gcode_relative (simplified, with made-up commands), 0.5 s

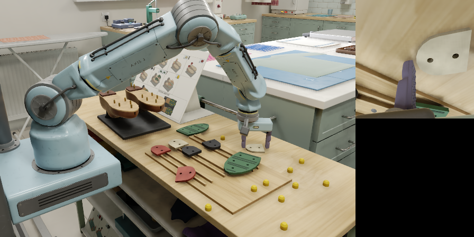R 591 -193 780, 0 0 -100, 77 -64 0, 66. Base. Camera -160 -842 1258, 55 75 -37, 80 -59 -1

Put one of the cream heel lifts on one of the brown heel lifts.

G91 G1 X0.2 Y0.2 Z-4.8 A0.0 B0.0 C0.0 S25.5
